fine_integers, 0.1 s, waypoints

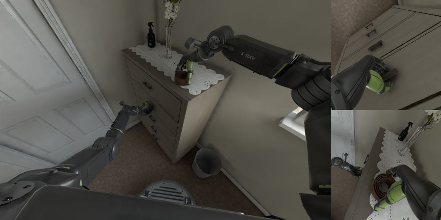R 597 -19 1054, -11 18 -98, 87 50 0, 96, tips 15 -12 123, 21 106 124, 4 106 125, -13 107 122, -28 104 102. L 684 209 722, 81 -59 0, 0 0 100, 34, tips 15 -22 124, 21 -71 125, 4 -71 124, -12 -72 122, -27 -74 109. Camera 101 10 1369, 64 8 -76, 12 -99 0
59698,-1878,105359,-14741,-25579,-1538,9600,1494,-1196,12309,2111,10565,12424,395,10619,12530,-1255,10669,12162,-2815,10436,10223,68407,20929,72172,14431,7309,7395,3405,1507,-2210,12400,2098,-7149,12515,415,-7082,12440,-1245,-7176,12167,-2750,-7391,10926

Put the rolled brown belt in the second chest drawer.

59693,-1871,105471,-14742,-25579,-1532,9600,1493,-1192,12310,2112,10562,12425,393,10616,12531,-1256,10666,12164,-2816,10434,10224,68455,20937,72257,14418,7324,7401,3452,1518,-2182,12405,2095,-7155,12513,415,-7182,12490,-1250,-7220,12172,-2735,-7412,10870
